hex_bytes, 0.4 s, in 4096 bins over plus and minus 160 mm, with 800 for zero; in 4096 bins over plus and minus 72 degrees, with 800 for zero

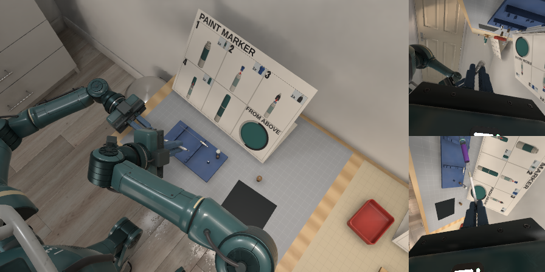R -70 666 265, 56 68 47, 5 -59 81, 4. L -159 766 346, 76 9 -64, 64 0 77, 10. Base. Camera 898, 0 91 40, 100 0 0

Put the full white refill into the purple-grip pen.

856810817800800800FFF800800800800800800FF0800800800
